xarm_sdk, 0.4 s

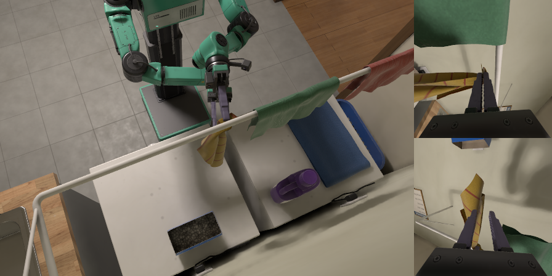R 644 -44 1321, 93 -38 3, 38 93 0, 28. L 687 -69 1508, 96 -29 3, -3 1 100, 3. Camera 948 -281 2245, -29 18 -94, 40 92 6
right.set_servo_cartesian([643.7, -43.6, 1321.3, 6.2, 88.1, -15.8])
right.set_gripper_position(301)
left.set_servo_cartesian([686.8, -69.3, 1507.9, 88.1, -0.2, 73.3])
left.set_gripper_position(28)

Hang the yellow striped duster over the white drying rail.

right.set_servo_cartesian([667.7, -52.9, 1322.0, 5.0, 88.2, -17.0])
left.set_servo_cartesian([687.3, -69.5, 1507.7, 88.1, -0.2, 73.3])
left.set_gripper_position(0)
